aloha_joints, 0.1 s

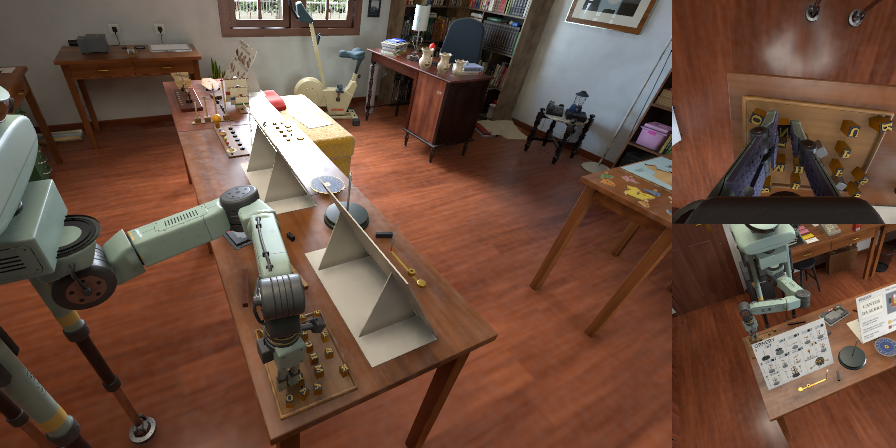R joints -14 96 78 111 -100 -99 77, 565 -301 51, 0 0 -100, -9 100 0, 14. Torso joints 553. Base. Camera 457 -680 746, 37 71 -60, 90 -42 6
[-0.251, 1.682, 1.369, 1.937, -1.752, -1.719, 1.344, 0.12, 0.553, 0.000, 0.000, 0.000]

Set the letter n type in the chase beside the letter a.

[-0.255, 1.707, 1.326, 1.925, -1.790, -1.751, 1.322, 0.08, 0.553, 0.000, 0.000, 0.000]
